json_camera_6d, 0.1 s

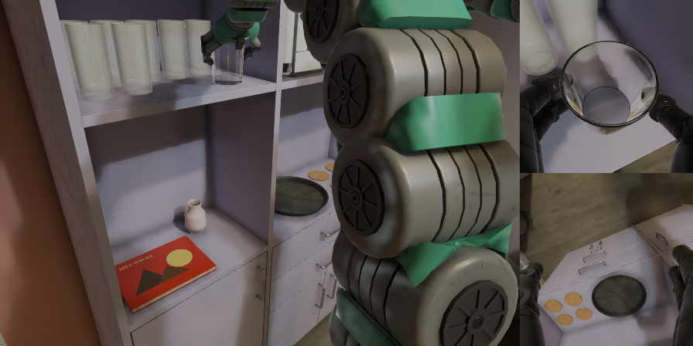R 339 -95 832, -3 89 46, -92 15 -35, 126, tips 0 -75 146, 12 74 147, -12 74 147. L -77 -279 783, -27 16 95, 95 -12 29, 69, tips 0 45 146, 12 -41 147, -12 -40 147. Camera 695, 3 -89 -46
{"right": {"position": [0.339, -0.095, 0.832], "rotation": [0.382, 0.431, -0.817, -0.924, 0.150, -0.353], "gripper": 0.126, "thumb": [0.000, -0.075, 0.146], "index": [0.012, 0.074, 0.147], "middle": [-0.012, 0.074, 0.147]}, "left": {"position": [-0.077, -0.279, 0.783], "rotation": [-0.157, -0.980, 0.126, 0.951, -0.115, 0.288], "gripper": 0.069, "thumb": [0.000, 0.045, 0.146], "index": [0.012, -0.041, 0.147], "middle": [-0.012, -0.040, 0.147]}}

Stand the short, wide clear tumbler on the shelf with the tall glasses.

{"right": {"position": [0.339, -0.095, 0.832], "rotation": [0.382, 0.431, -0.817, -0.924, 0.150, -0.353], "gripper": 0.126, "thumb": [0.000, -0.075, 0.146], "index": [0.012, 0.074, 0.147], "middle": [-0.012, 0.074, 0.147]}, "left": {"position": [-0.077, -0.276, 0.784], "rotation": [-0.158, -0.979, 0.127, 0.951, -0.116, 0.288], "gripper": 0.054, "thumb": [0.000, 0.023, 0.143], "index": [0.012, -0.024, 0.144], "middle": [-0.012, -0.022, 0.145]}}
